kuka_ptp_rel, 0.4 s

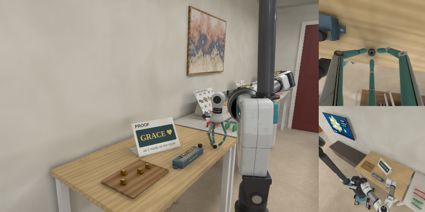R joints 77 134 -93 125 -89 70 -57, 143 -532 33, 0 -1 -100, -68 -73 0, 38, tips 0 -25 200, 22 13 199, -22 13 200. Torso joints 305. Base. Camera 160 769 544, 26 -94 -21, -96 -26 0

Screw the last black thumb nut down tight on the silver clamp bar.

PTP_REL {A1 -0.06, A2 -1.11, A3 -2.53, A4 -0.55, A5 -1.52, A6 -2.20, A7 0.07}
GRIP(38.3)
